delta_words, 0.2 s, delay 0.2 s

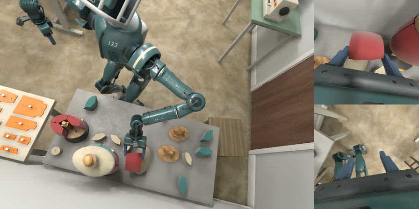R -494 840 687, 0 100 0, -60 0 80, 68. L 16 949 51, -1 70 -71, -97 16 18, 86. Base. Camera 1835, 14 93 34, 99 -15 0

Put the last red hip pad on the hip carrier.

R right 0 L down 1 tipaway 0 close 10 B500506511
